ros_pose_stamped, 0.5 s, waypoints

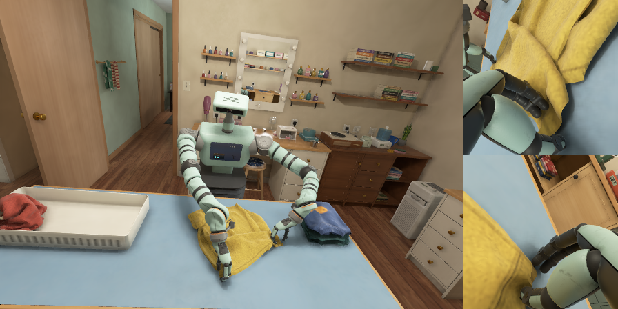R 761 -27 814, 11 -11 -99, 93 38 6, 27, tips 11 21 103, 18 60 105, 3 61 105. L 603 238 814, 14 2 -99, -21 98 -1, 34, tips 13 -16 104, 17 -62 105, 3 -62 105. Base. Camera 1271 -110 1514, -91 12 -41, 8 99 11
right_pose: {position: {x: 0.7609, y: -0.0274, z: 0.8136}, orientation: {x: 0.559, y: 0.826, z: -0.015, w: 0.075}}
right_gripper: {position: 0.0275}
right_thumb: {thumb_x: 0.0112, thumb_y: 0.0206, thumb_z: 0.1034}
right_index: {index_x: 0.0175, index_y: 0.0603, index_z: 0.1053}
right_middle: {middle_x: 0.0033, middle_y: 0.0610, middle_z: 0.1049}
left_pose: {position: {x: 0.6027, y: 0.2376, z: 0.8141}, orientation: {x: -0.106, y: 0.992, z: 0.004, w: 0.072}}
left_gripper: {position: 0.0336}
left_thumb: {thumb_x: 0.0130, thumb_y: -0.0159, thumb_z: 0.1044}
left_index: {index_x: 0.0174, index_y: -0.0622, index_z: 0.1053}
left_middle: {middle_x: 0.0034, middle_y: -0.0621, middle_z: 0.1050}
base: {forward: 0.0000, left: 0.0000, turn_left: 0.000}

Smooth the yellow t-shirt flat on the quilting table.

right_pose: {position: {x: 0.7606, y: -0.0271, z: 0.8086}, orientation: {x: 0.558, y: 0.826, z: -0.019, w: 0.072}}
right_gripper: {position: 0.0005}
right_thumb: {thumb_x: 0.0141, thumb_y: 0.0385, thumb_z: 0.0994}
right_index: {index_x: 0.0175, index_y: 0.0457, index_z: 0.1021}
right_middle: {middle_x: 0.0033, middle_y: 0.0535, middle_z: 0.1038}
left_pose: {position: {x: 0.6036, y: 0.2386, z: 0.8102}, orientation: {x: -0.106, y: 0.992, z: 0.008, w: 0.071}}
left_gripper: {position: 0.0227}
left_thumb: {thumb_x: 0.0130, thumb_y: -0.0254, thumb_z: 0.1033}
left_index: {index_x: 0.0173, index_y: -0.0561, index_z: 0.1052}
left_middle: {middle_x: 0.0034, middle_y: -0.0586, middle_z: 0.1050}
